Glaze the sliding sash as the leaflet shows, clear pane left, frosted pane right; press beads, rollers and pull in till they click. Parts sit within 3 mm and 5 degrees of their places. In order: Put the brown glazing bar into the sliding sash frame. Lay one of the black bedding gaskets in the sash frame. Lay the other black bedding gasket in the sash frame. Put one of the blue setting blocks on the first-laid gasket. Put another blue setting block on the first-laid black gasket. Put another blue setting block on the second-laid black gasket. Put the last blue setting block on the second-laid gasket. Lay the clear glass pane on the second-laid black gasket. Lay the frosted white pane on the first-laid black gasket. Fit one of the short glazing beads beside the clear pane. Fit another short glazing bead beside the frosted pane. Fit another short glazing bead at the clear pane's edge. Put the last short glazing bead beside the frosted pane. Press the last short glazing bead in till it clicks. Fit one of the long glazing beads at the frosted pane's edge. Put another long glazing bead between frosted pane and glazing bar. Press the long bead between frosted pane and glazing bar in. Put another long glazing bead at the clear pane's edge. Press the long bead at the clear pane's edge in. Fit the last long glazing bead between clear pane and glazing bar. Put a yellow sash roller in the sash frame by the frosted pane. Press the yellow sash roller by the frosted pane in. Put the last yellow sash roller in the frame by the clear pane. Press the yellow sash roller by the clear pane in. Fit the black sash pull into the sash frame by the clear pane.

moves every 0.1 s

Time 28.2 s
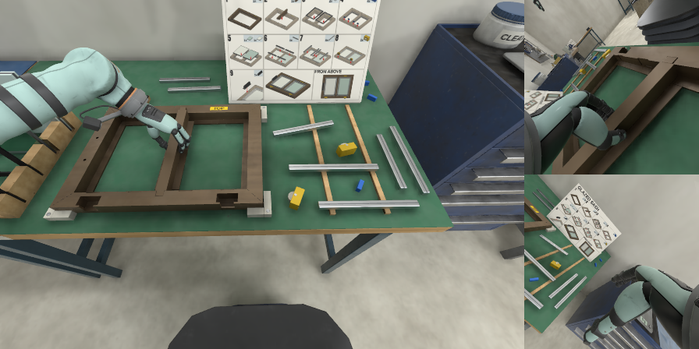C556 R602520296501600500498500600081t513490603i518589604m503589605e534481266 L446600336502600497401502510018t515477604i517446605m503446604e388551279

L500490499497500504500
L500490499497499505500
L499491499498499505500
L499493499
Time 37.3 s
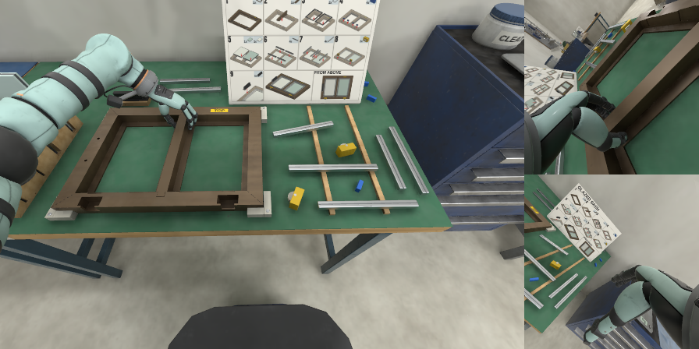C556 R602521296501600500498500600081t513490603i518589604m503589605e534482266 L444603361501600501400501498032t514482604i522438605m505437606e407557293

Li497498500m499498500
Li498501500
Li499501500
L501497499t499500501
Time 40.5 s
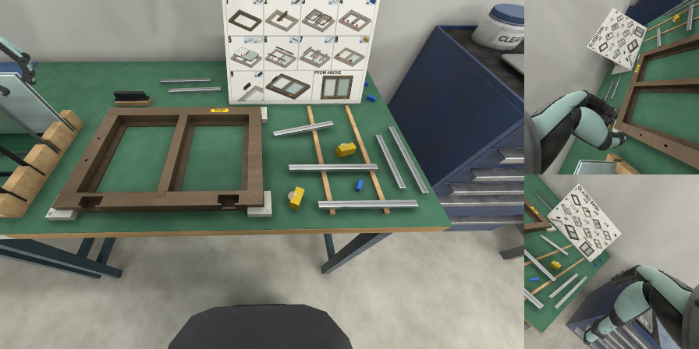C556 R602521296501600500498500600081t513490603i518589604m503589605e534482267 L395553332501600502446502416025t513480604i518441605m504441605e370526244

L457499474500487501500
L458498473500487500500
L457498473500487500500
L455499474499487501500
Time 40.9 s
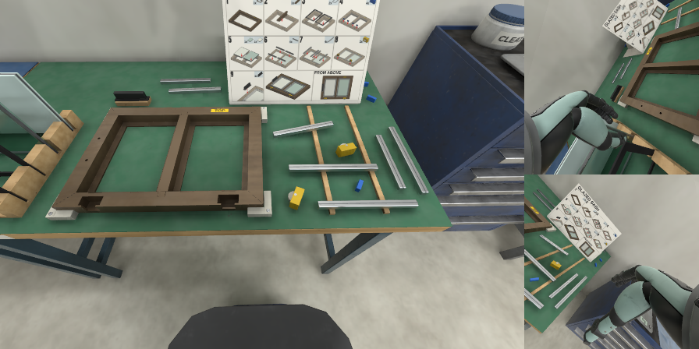C556 R602521296501600500498500600081t513490603i518589604m503589605e535482267 L372553320500600502467502406026t513480604i518441606m504441605e370521229

L455499475499486501500
L455499476500486500500
L455498476500487500500
L456499475500487501500e501500489
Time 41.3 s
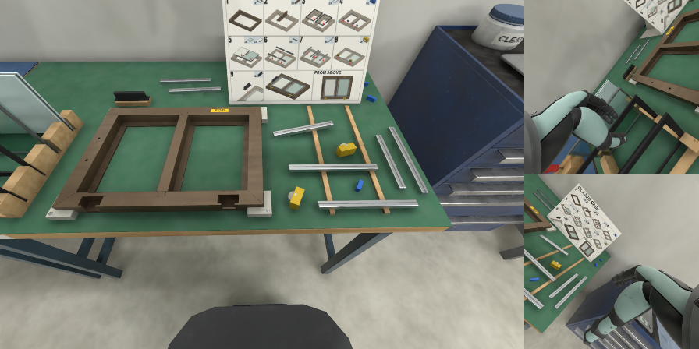C556 R602521297501600500498500600081t513490603i518589604m503589605e535482267 L352553310500600502487502401026t513480604i518441606m504441605e371518220

L462500478500489501500
L469499482499491501500
L478501487499493501500
L488503491500495500500
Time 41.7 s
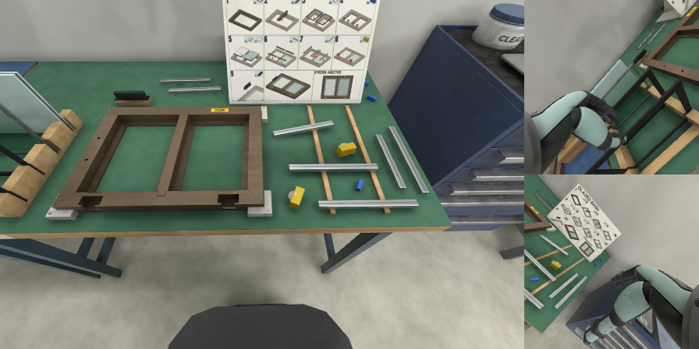C556 R602521296501600500498500600081t513490603i518589604m503589605e535482267 L339554303500600502500502400026t513480604i518441606m504441605e372518217

L495502494
hold
L501498499500500501500
hold
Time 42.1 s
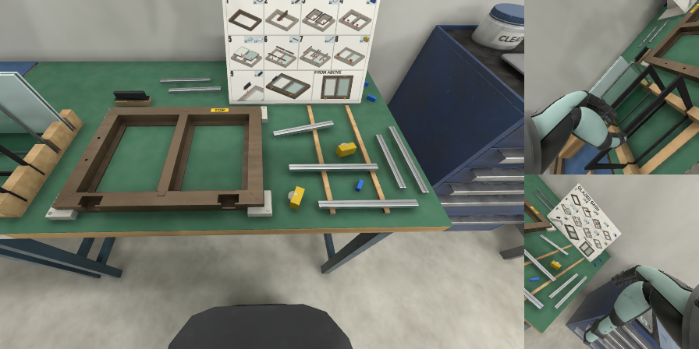C556 R602521296501600500498500600081t513490603i518589604m503589605e535482267 L338555302499600502501502400026t513480604i518441606m504441605e372518216

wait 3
L502498499
hold
hold
L504503500
L507508500
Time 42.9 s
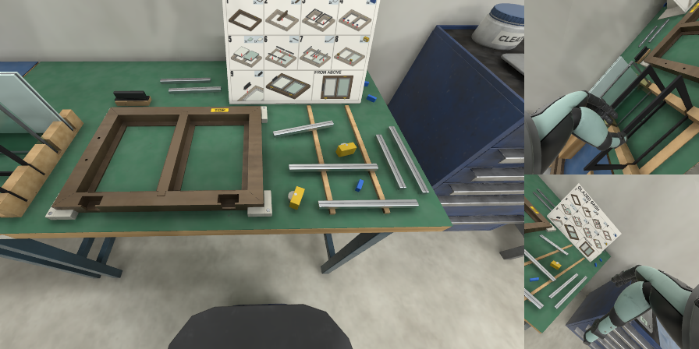C556 R602521296501600500498500600081t513490603i518589604m503589605e535482267 L339556303499600502501502400026t513480604i518441606m504441605e372518216

L507511499
L505512499500500501500
L503511498
L502507498500500501500t500496500i500503500m500502500
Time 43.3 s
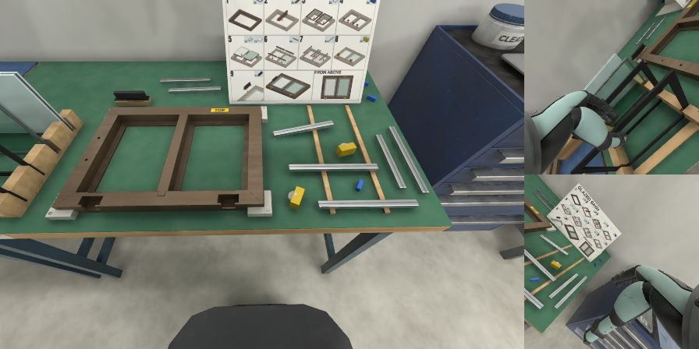C556 R602521296501600500498500600081t513490603i518589604m503589605e535482267 L340562303498600501501501400026t513480604i518441606m504441605e372517215

L501503498500500500500t500494500i500506500m500504500
L500499499500500499500m500504500
Lt500495500i500506500m500504500
L501498499501500499500t500496500i500506500m500504500
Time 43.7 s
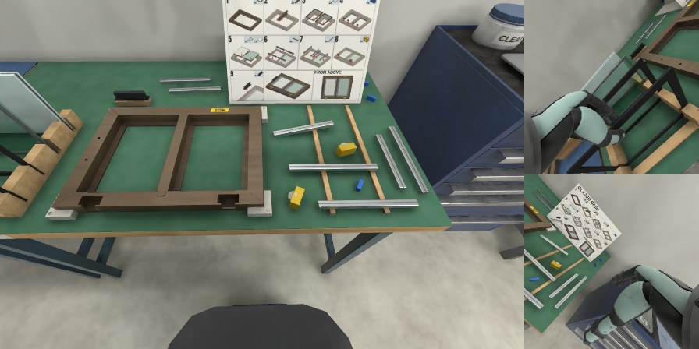C556 R602521296501600500498500600081t513490603i518589604m503589605e535482267 L340563303499600501501501400017t513475605i518446606m504445605e372518215

Lt500496500i500506500m500504500
L501498499500500500500t500496500i500506500m500504500
Lt500495500i500506500m500504500
Lt500495500i500506499m500505500
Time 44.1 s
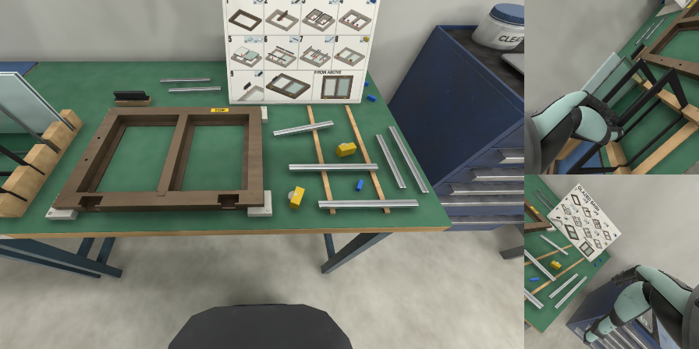C556 R602521296501600500498500600081t513490603i518589604m503589605e535482267 L340563303500600502501502400005t513470605i518454606m504450605e372518215

Lt500495500m500505500
Lt500500499i500502499m500505500
Lt500500499m500505500
Lt500495499i500503499m499500500
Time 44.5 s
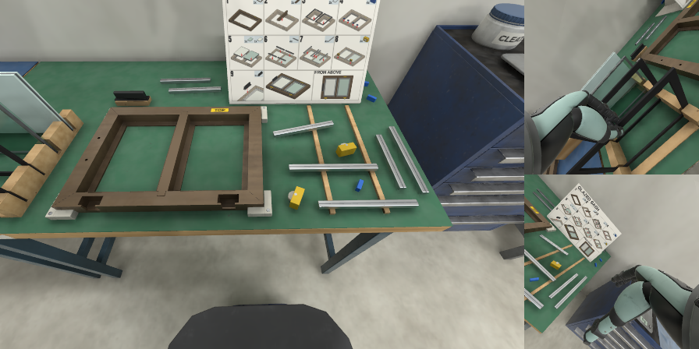C556 R602521296501600500498500600081t513490603i518589604m503589605e535482267 L340563303500600502501502400002t513470605i518455606m504455605e372518215

Lt501488497i499506498m500500499
Lt501483495i499509497m500501498
Lt501484494i499511496m500504498
L502495498i499512495
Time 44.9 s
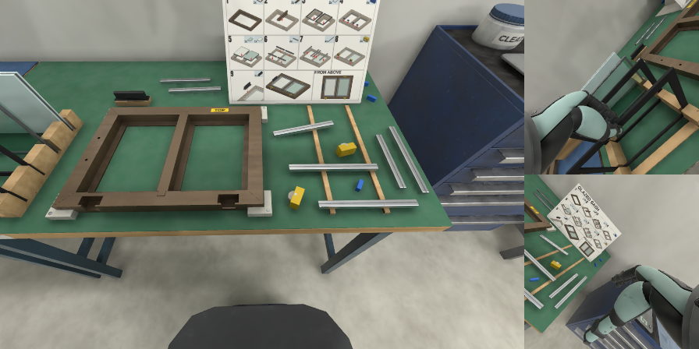C556 R602521296501600500498500600081t513490603i518589604m503589605e535482267 L340563303500600502501502400000t513467605i518455606m504454605e372518215

L502492498
L502489498
L503486499
L506483500
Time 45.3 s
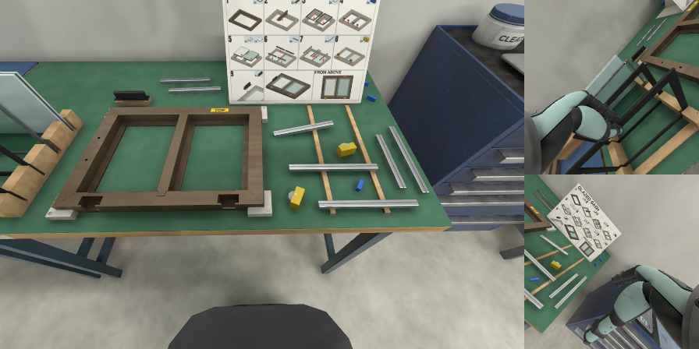C556 R602521296501600500498500600081t513490603i518589604m503589605e535482267 L341560302500600502501502400000t513467605i518456606m503455605e372517214

L511482500
L517481500
L523481501
L530483501
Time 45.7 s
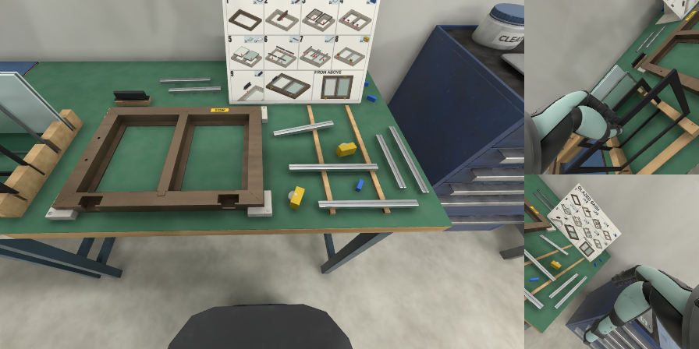C556 R602521296501600500498500600081t513490603i518589604m503589605e535482267 L348552303499600502501502400000t513467605i518456606m503455605e373515213

L535486502
L541491504
L547494506
L551497506
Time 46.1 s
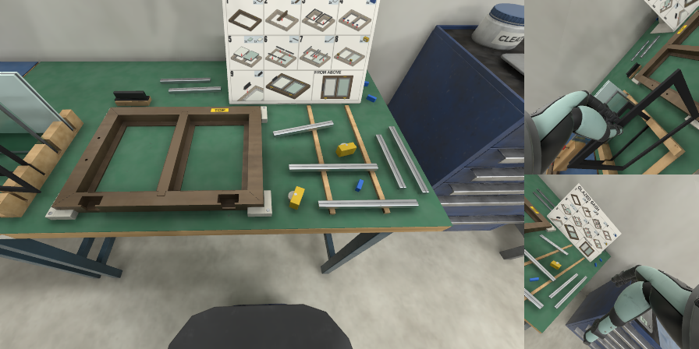C556 R602521296501600500498500600081t513490603i518589604m503589605e535482267 L365548305499600502501502400000t512467605i518456606m503454605e376512210

L553499506500501499500
L553498507500502499500
L553498508500503499500e495503514
L552499508500505499500e492507518
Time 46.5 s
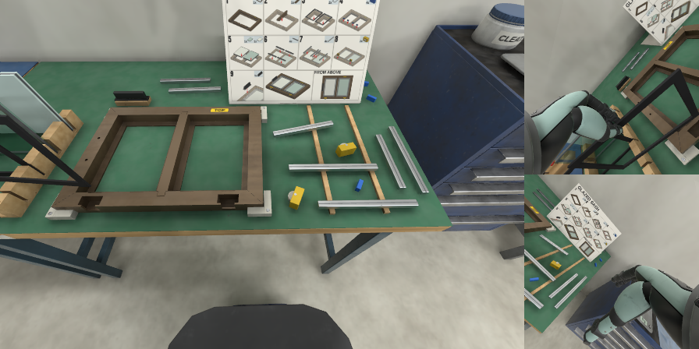C556 R602521297501600500498500600081t513490603i518589604m503589605e534482267 L388548308499600501499501400000t512467605i518456606m503454605e375511213

L551500507500507500500t502486495m501505497e491509523
L550500509500509500500e490513530
L550499511500510499500e488521539
L549499512500512499500e488529547
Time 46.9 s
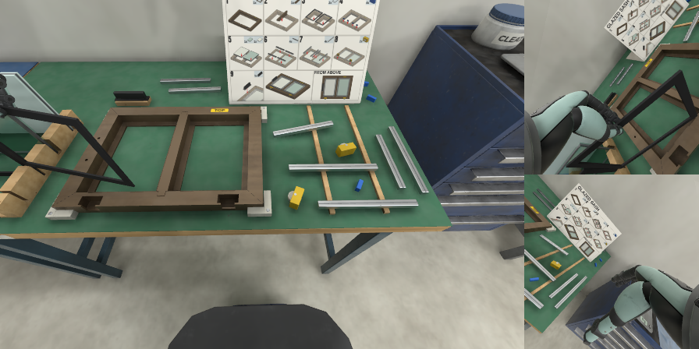C556 R602521297501600500498500600081t513490603i518589604m503589605e534482267 L410549313499600501487501401000t512467605i518456606m504454605e371517226

L548498513501515499500e492532553
L548498513501516499500e499532556
L547499513500517499500e507528557
L544498516500517500500e513520553
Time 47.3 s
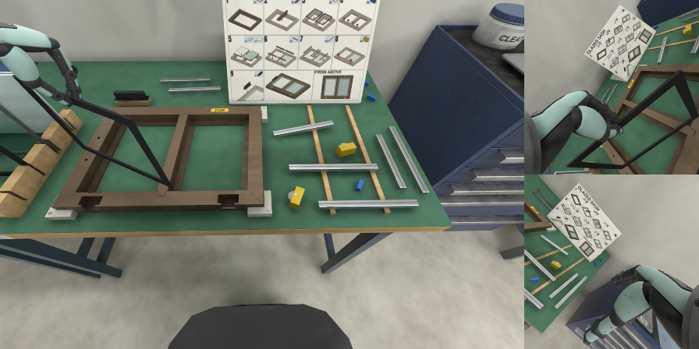C556 R602521296502600500498500600081t513490603i518589604m503589605e534482267 L431549318500600501463501407000t512467605i518456606m504454605e371530250

L541498518500517500500e518517550
L539498517500518500500
L537499516501518499500
L536499516501518499500t503485495
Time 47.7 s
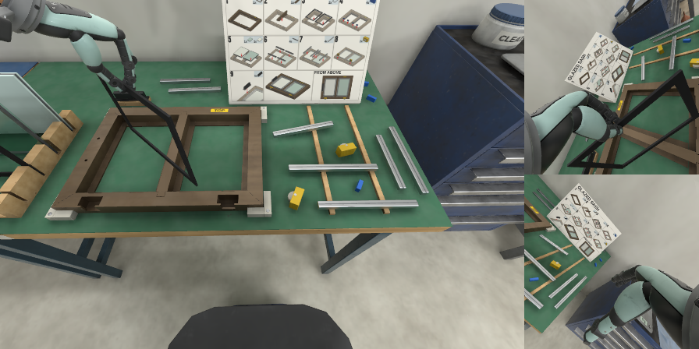C556 R602521296501600500498500600081t513490603i518589604m503589605e534482267 L446549325500600501442500418000t512467605i518456606m504454605e379537269

L535499516501518500500
L532500514501516500500
L529501512501514499500
L524502509501512499500
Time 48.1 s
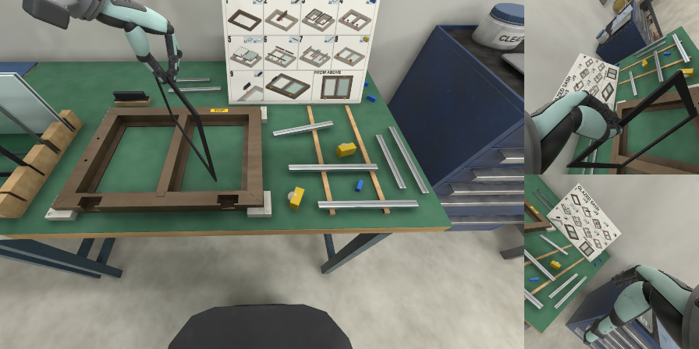C556 R602521296501600500498500600081t513490603i518589604m503589605e534482267 L463549333501600501421501438000t513467605i518456606m504454605e391541282

L519503507500509500500
L514504506500507500500
L510505504501505500500
L506504502501503499500
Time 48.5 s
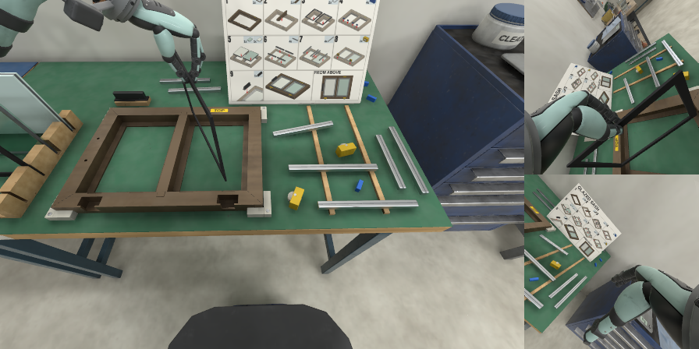C556 R602521296501600500498500600081t513490603i518589604m503589605e534482267 L469551336501600501415501447000t513467605i518456606m504454605e397543287

L502501500
L500500499
L500499499
hold
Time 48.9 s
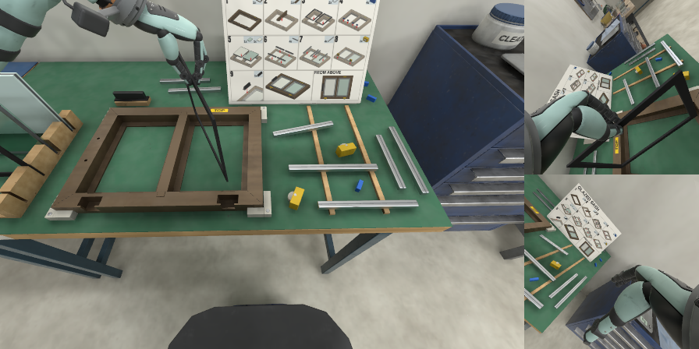C556 R602521296501600500498500600081t513490603i518589604m503589605e534482267 L470553336502600501414502449000t513467605i518456606m504454605e397544288

hold
hold
hold
hold
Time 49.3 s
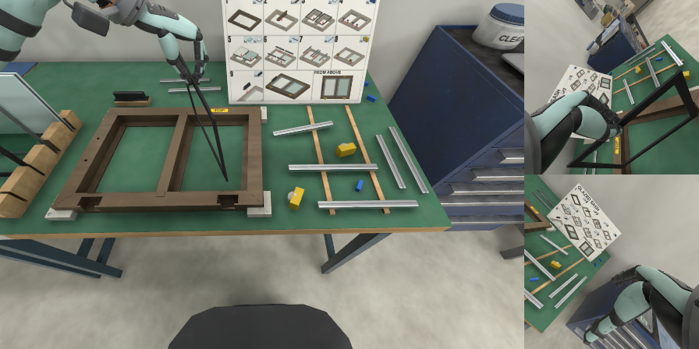C556 R602521296501600500498500600081t513490603i518589604m503589605e534482267 L470553336502600501414502449000t513467605i518456606m504454605e397544288

L499499498
hold
Lt504485494
hold
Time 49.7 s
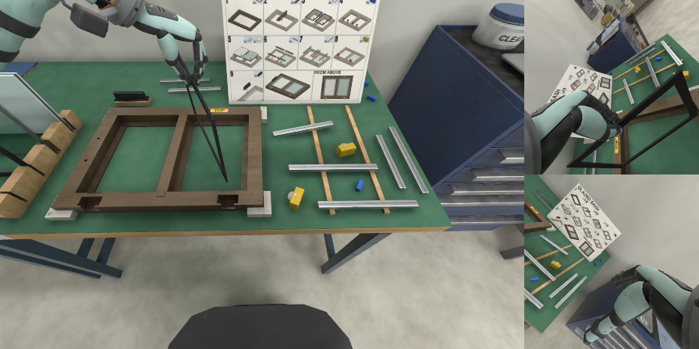C556 R602521296501600500498500600081t513490603i518589604m503589605e534482267 L469553336502600501414502449000t513467605i518456606m504454605e397544288

hold
L499503500500496501500
L499509500500492502500
L501515500499497503500
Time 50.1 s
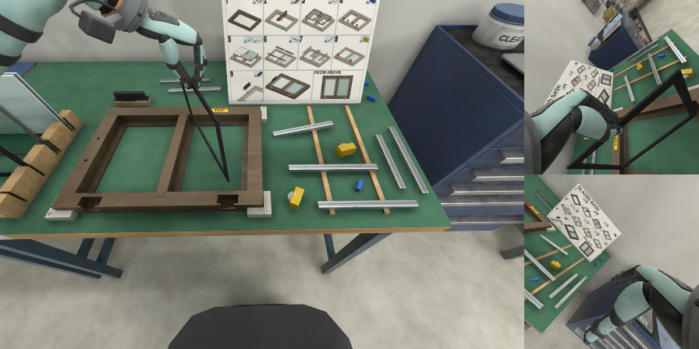C556 R602521296501600500498500600081t513490603i518589604m503589605e534482267 L469555337500600501417501444000t513467605i518456606m504454605e396545287

L503518500498504505500
L504512500498510507500
L504504499498514507500
L505501498498516508500
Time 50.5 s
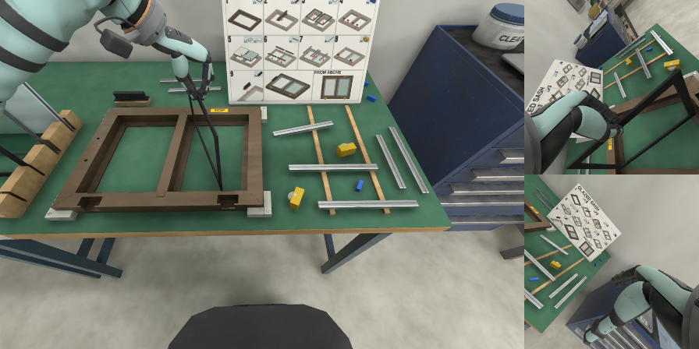C556 R602521296501600500498500600081t513490603i518589604m503589605e534482267 L470561337492600499412493453000t513467605i518456606m504455605e400546290

L505500498498516508500
L505500498498516508500
L505501498498515508500
L506502498498513510500
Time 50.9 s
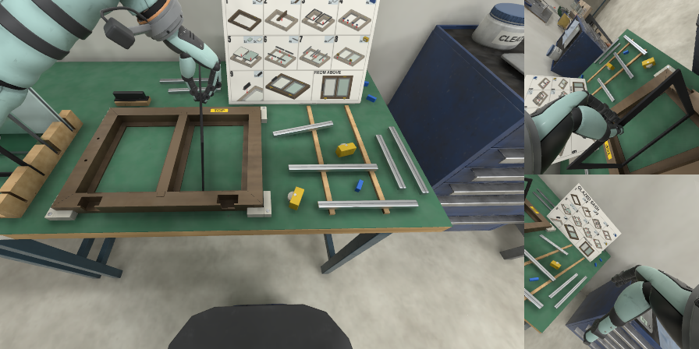C556 R602521296501600500498500600081t513490603i518589604m503589605e534482267 L472562336478598499405479479000t513467605i518456606m504455605e407543293

L508504498498511512500
L512508499499507514500
L515511500499502516500
L515512499500500518500
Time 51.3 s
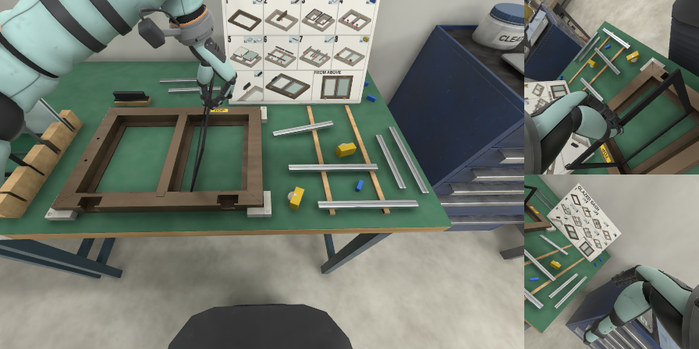C556 R602521296501600500498500600081t513490603i518589604m503589605e534482267 L476567337458591499410458490000t514467605i518456606m504455605e417539298

L515513498500500518500
L514515498500500518500
L512517498500500518500
L510518499500500517500
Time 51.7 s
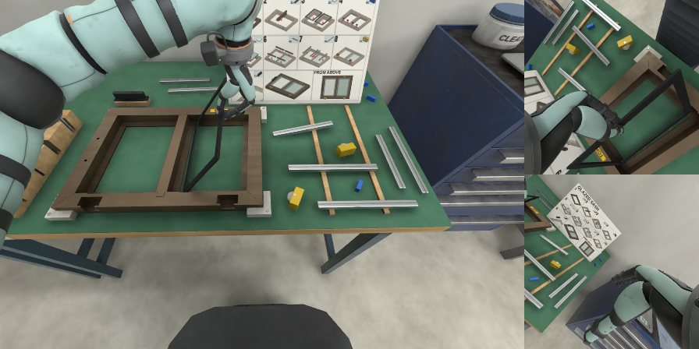C556 R602521296501600500498500600081t513490603i518589604m503589605e534482267 L481574336434575499425434490000t514467605i518456606m504455605e431535300

L510520499501501517500e534508504
L510523498501501515500
L509526497501501512500
L508525498
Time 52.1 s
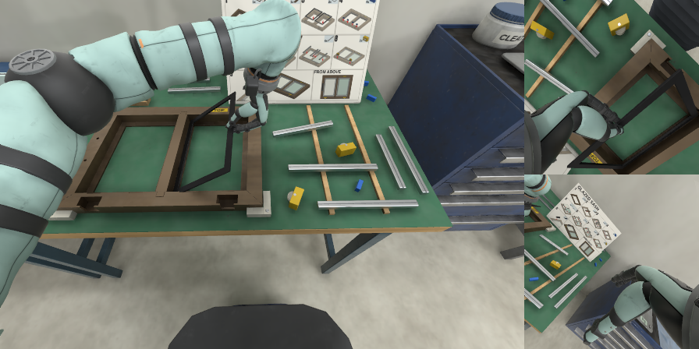C556 R602521296501600500498500600081t513490603i518589604m503589605e534482266 L485584336418558500442419490000t514467605i518456606m504455605e444539301

L508523499501502500500
L504519499501502496500
L501514499501501494500
L498507499501501495500t502486495i498512495
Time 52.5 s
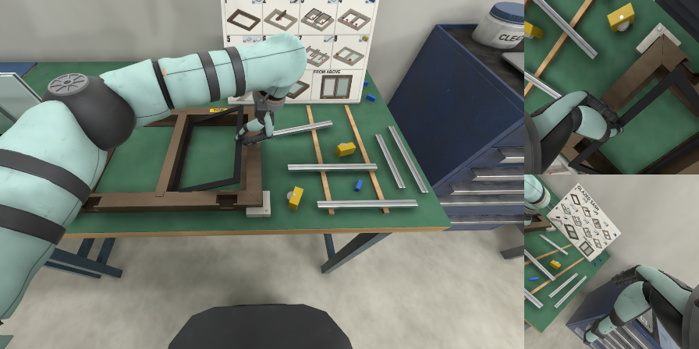C556 R601521296501600500498500600081t513490603i518589604m503589605e533482267 L488592336420559502441420491000t513466604i519456606m504454605e445546301

hold
hold
L493498500495502493500t502490497i499510496m500505498
L490497500491503487500t501497499i500503499m500502499
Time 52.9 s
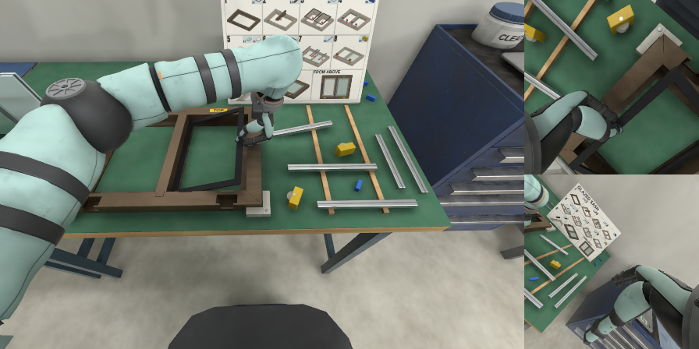C556 R601521296501600500498500600081t513490603i518589604m503589605e533482267 L488593336424565502435424494000t513466604i518455606m504453605e443547302

L490498500494502486500t500501500i501500500m500499500
L491501500498501486500t500501500i500501500
L493501499500500486500t500502500i500501499
L497500499501500486500t500502500i499501499m500499500
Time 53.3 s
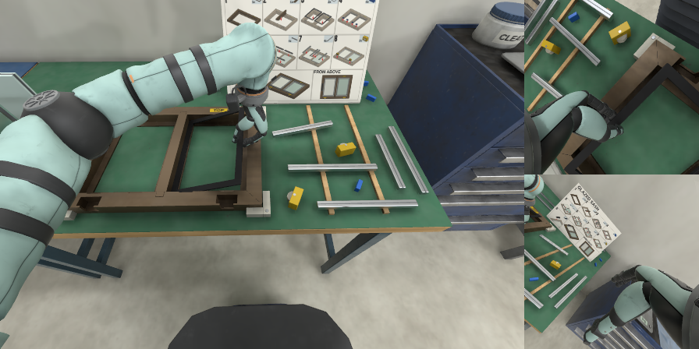C556 R601521296501600500498500600081t513490603i518589604m503589605e534482266 L487594336439579500421439499004t513468605i519451607m504452606e434551301

L502500499500500489500t500504500i499498499m500495500
L507499498500500493500t500510500i500491498m500491500
L511499498t500510500i499490498m500494500
L511499498t500506500i499494499
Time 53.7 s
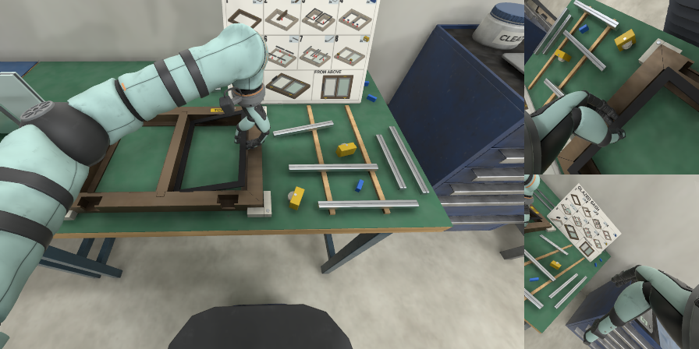C556 R602521296501600500498500600081t513490603i518589604m503589605e534482266 L491594336448585500415448499018t513476605i518445605m504445606e433554301

L507499499t500501500i499499500
L501499499
L496499499
L493499499
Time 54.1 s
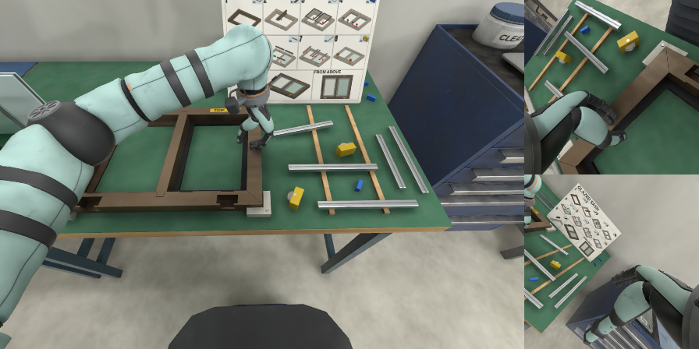C556 R602521296501600500498500600081t513490603i518589604m503589605e534482266 L492595336448585500415448499020t513477605i517444605m504444606e434554301

L492499499
L493498499
hold
L499497499
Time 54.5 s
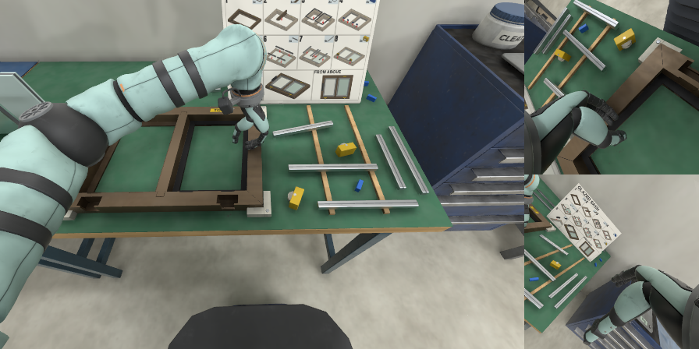C556 R602521296501600500498500600081t513490603i518589604m503589605e534482266 L489595336448585500415448499020t513477605i517444605m504444606e432554301

L502493499
L505490499
L504493499
hold
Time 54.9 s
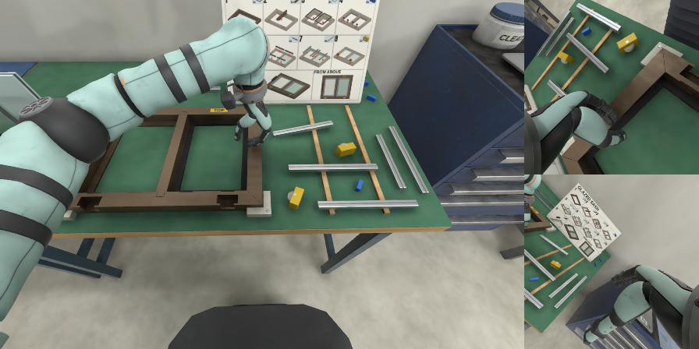C556 R602521296501600500498500600081t513490603i518589604m503589605e534482266 L491592336448585500415448499020t513477605i517444605m504444606e433553301

L499498499
hold
hold
hold
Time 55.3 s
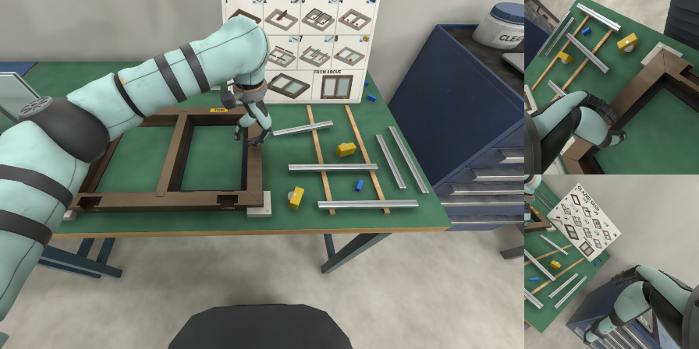C556 R602521296501600500498500600081t513490603i518589604m503589605e534482266 L491592336448585500415448499020t513477605i517444605m504444606e433552301

L500487498
L499475498500499499500
L499466499501495495500
L499459499502491491500e490485499
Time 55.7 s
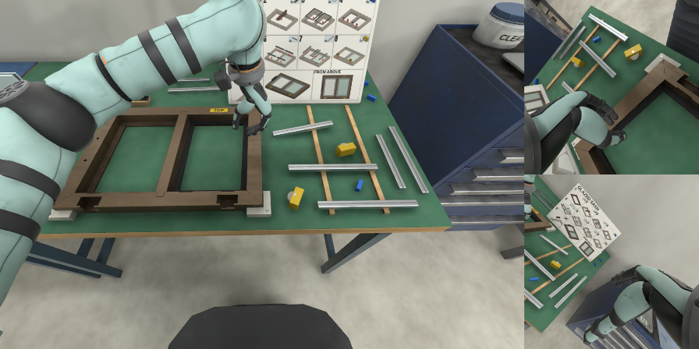C556 R602521296501600500498500600081t513490603i518589604m503589605e534482266 L491581336452588498412452494020t513477605i517444605m504444606e431547301

L499459498503488489500e487488498
L498462498503487488500
L496464498503487487500
L493464499503486487500
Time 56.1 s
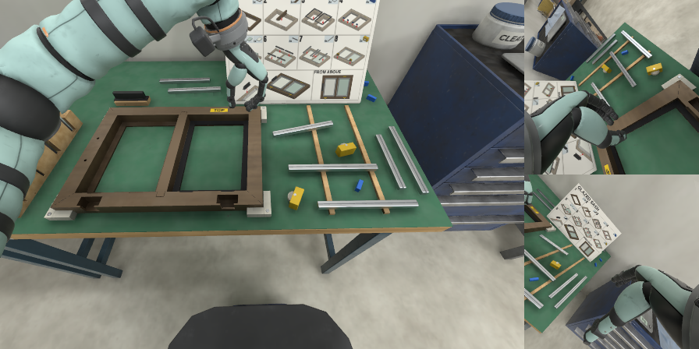C556 R602521296501600500498500600081t513490603i518589604m503589605e534482266 L490564336471595495408470474020t513477605i517444605m504444606e424541300

L487467499503486488500
L482471499503485490500t500503500i500498501m500497500
L474476498503484492500
L467481496503484493500i500498500
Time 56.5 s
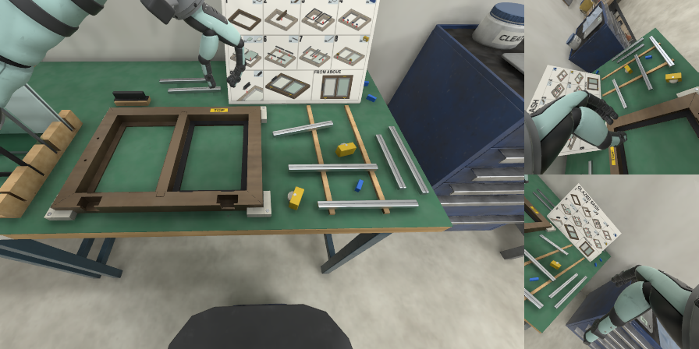C556 R602521296501600500498500600081t513490603i518589604m503589605e534482266 L483554336485599495412484454024t513479605i517442606m504442606e412537295

L460486494503484494500
L455490493502484496500
L450494492502483498500
L446497492501483499500
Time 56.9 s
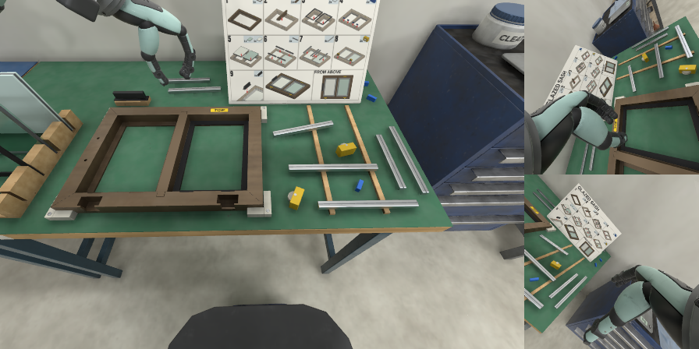C556 R602521296501600500498500600081t513490603i518589604m503589605e534482267 L461550333493600497428493431026t513480605i517441605m504441606e394536284

L446499493501484500500e466502468
L446499493501484500500
L446498493501484500500
L446497492501484500500
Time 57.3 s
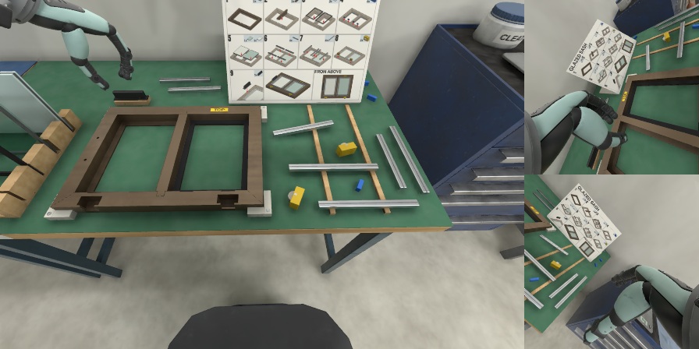C556 R602520296501600500498500600081t513490603i518589604m503589605e534482266 L437549331495600498448496415026t513480605i517441605m504441606e379535268

L446498492501484500500
L446499493501484499500
L448497492501484499500
L450496491502483500500
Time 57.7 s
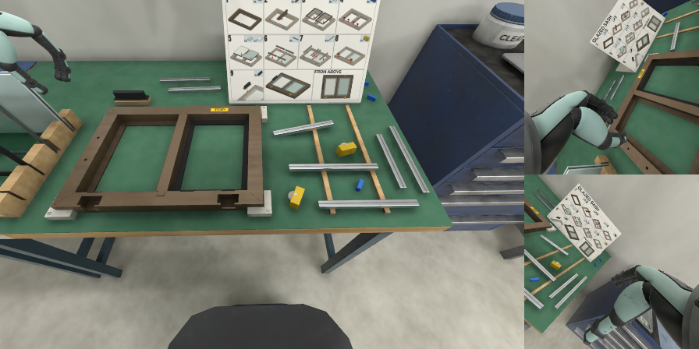C556 R602520296501600500498500600081t513490603i518589604m503589605e535482267 L413549328498600499471498404026t513480605i517441605m504441606e371531250

L450497491502483500500
L450499493501484500500
L450500494501486500500
L449501494501488500500
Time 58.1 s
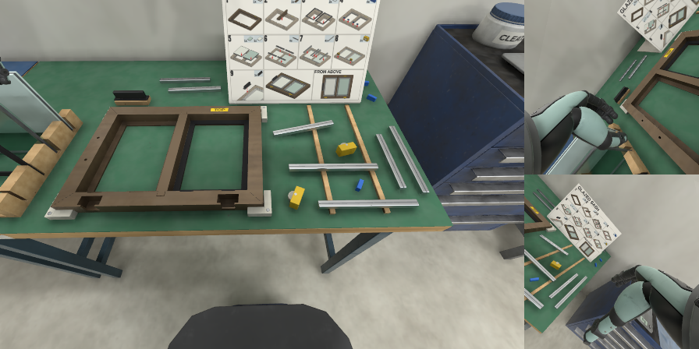C556 R602521296501600500498500600081t513490603i518589604m503589605e534482267 L390549326499600501493501400026t513480605i517441605m504441606e369524235

L449500492501491500500
L449500490501494501500
L448498490501497501500
L447496491
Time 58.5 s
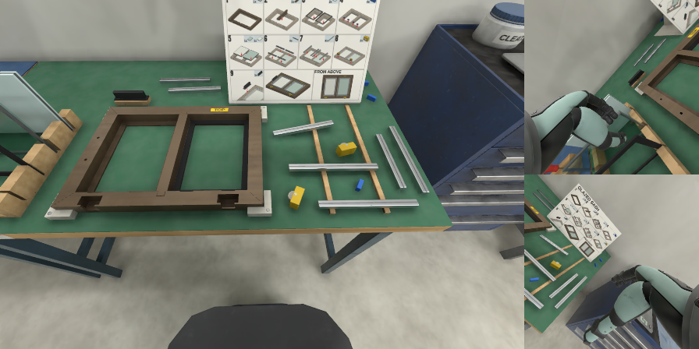C556 R602521296501600500498500600081t513490603i518589604m503589605e535482267 L366550323499600502501502400026t513480605i517441605m504441606e370519227

L447498494
L449501495
L455503494
L464505494
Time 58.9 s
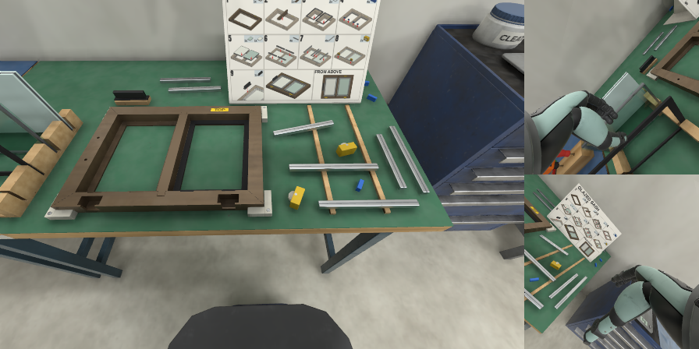C556 R602520296501600500498500600081t513490603i518589604m503589605e535482267 L344551321499600502501502400026t513480605i517441605m504441606e370522231

L476507495
L489509497
L496506498
hold
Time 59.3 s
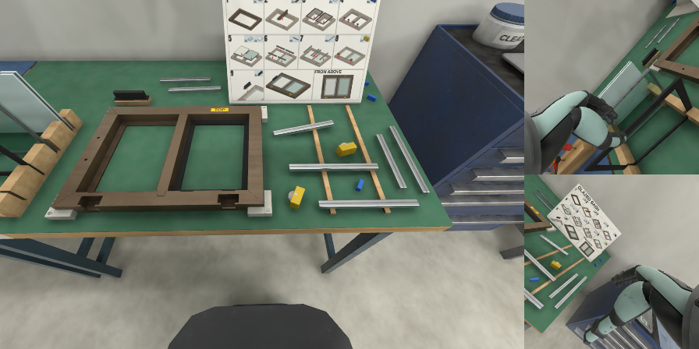C556 R602520296501600500498500600081t513490603i518589604m503589605e535482267 L339554320499600502501502400026t513480605i517441605m504441606e369524232

hold
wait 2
L502498499
L503498499
hold
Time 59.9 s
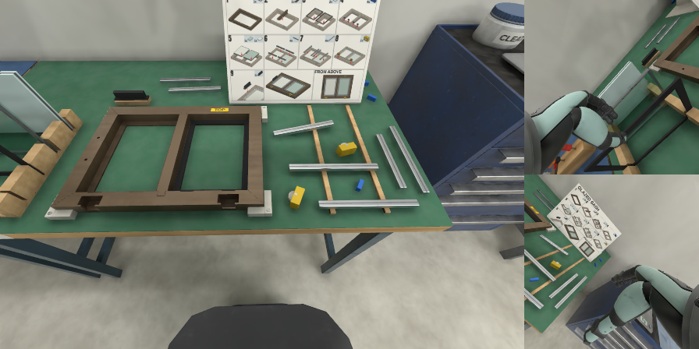C556 R602521296501600500498500600081t513490603i518589604m503589605e535482267 L339554320498600502501502400026t513480605i517441605m504441606e369524232

hold
hold
L501502498
L501507497
